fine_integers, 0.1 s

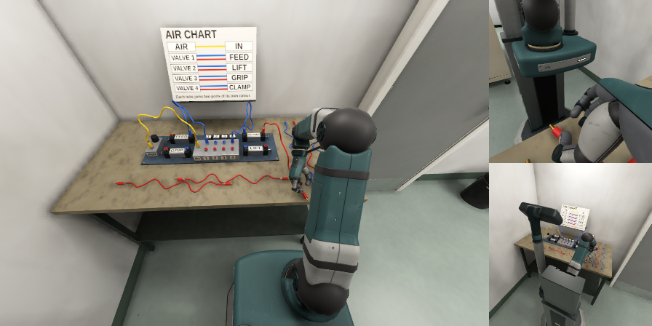R 386 -81 891, -43 -44 -79, -66 75 -6, 14, tips 17 27 107, 17 68 108, 7 43 74. Base. Head 0 49. Camera 19 172 1473, 66 0 -75, -1 -100 0
38598,-8101,89073,8597,-23684,3774,1369,1715,2660,10672,1718,6754,10750,665,4305,7441,0,0,0,-72,8486

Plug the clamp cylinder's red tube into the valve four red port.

38373,-8137,88242,8960,-23508,3464,1380,1718,2653,10674,1700,6739,10744,665,4308,7454,0,0,0,-84,8490
